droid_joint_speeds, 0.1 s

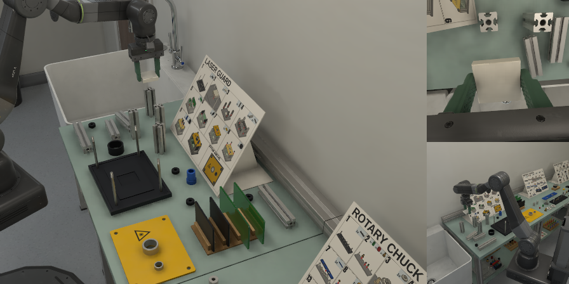R joints 5 38 63 0 78 108, 627 -112 1080, 0 0 -100, -92 38 0, 56. Torso joints 477. Base. Camera -377 -1413 1923, 59 58 -57, 70 -72 -1

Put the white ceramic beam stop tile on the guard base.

[0.12, -0.42, 0.60, 0.00, -0.18, -0.12, 0.59, 0.000, 0.000, 0.000, 0.00]
